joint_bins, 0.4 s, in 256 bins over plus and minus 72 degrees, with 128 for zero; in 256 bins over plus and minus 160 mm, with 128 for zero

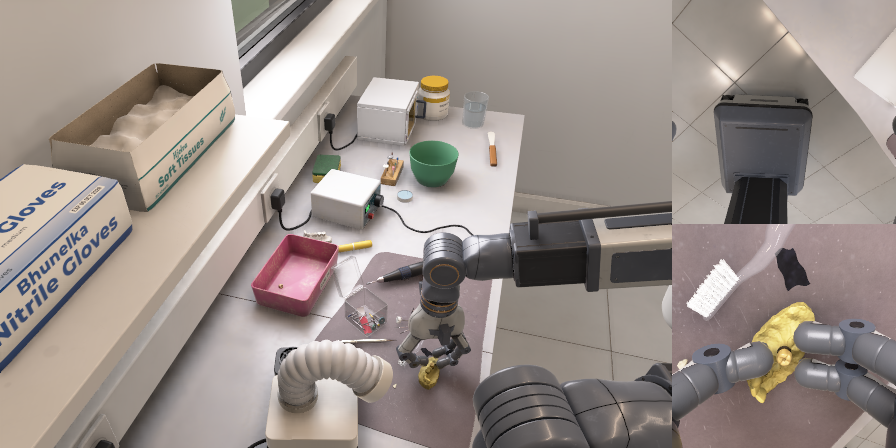R joints 35 79 75 0 -78 160, 447 -453 23, 0 -1 -100, -96 27 0, 11, tips 0 -15 130, 12 13 130, -12 13 131. L joints -22 101 255 0 -101 112, 666 -81 248, 0 0 -100, 0 -100 0, 126, tips 0 75 145, 12 -74 147, -12 -74 147. Torso joints 605. Camera 882 68 856, -35 -71 -61, -89 46 -3

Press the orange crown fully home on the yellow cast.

125 130 138 121 124 137 21 128 128 128 128 128 128 128 128 128 128 128 128 128 128 128 255 128 128 128 128 128 128 128 128 128 128
